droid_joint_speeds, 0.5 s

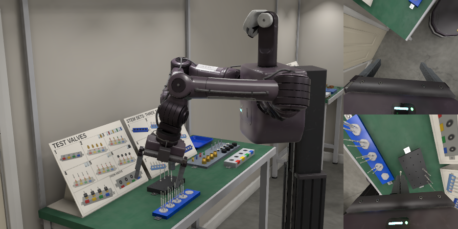R joints 102 33 -112 114 -72 3 -43, 409 -109 914, 0 0 -100, 53 -84 0, 1. L joints 143 70 -138 101 -74 18 -159, 500 385 1060, 23 -14 -96, -96 12 -25, 110. Torso joints 739. Base. Camera 571 1554 1519, -10 -97 -22, -99 10 -2

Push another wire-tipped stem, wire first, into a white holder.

[-0.02, -0.44, 0.03, 0.05, 0.06, -0.01, 0.49, 1.00, 0.00, -0.01, 0.00, 0.00, 0.00, 0.00, 0.00, 0.00, -0.002, 0.000, 0.000, 0.000]
